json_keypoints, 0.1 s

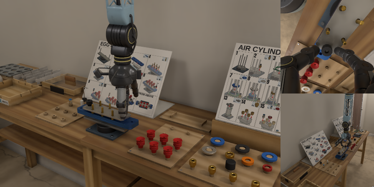R 603 -90 896, 0 0 -100, 89 45 0, 33, tips 0 -30 176, 30 124 157, 0 26 178, -30 124 157. Base. Camera -279 -722 1381, 79 50 -36, 53 -85 -1
{"arm": {"points": [603.3, -89.4, 1016.5, 579.6, -101.8, 896.5, 626.7, -78.2, 896.4], "thumb": [0.0, -29.6, 176.2], "index": [30.3, 124.2, 157.0], "middle": [0.0, 26.4, 178.3], "ring": [-30.3, 124.4, 156.9]}, "base": [0.0, 0.0, 0.000]}

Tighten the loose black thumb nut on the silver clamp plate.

{"arm": {"points": [603.4, -89.6, 1016.5, 580.6, -103.1, 896.5, 626.1, -77.2, 896.4], "thumb": [0.0, -29.3, 176.2], "index": [30.3, 124.3, 156.9], "middle": [0.0, 26.5, 178.3], "ring": [-30.3, 123.8, 157.6]}}
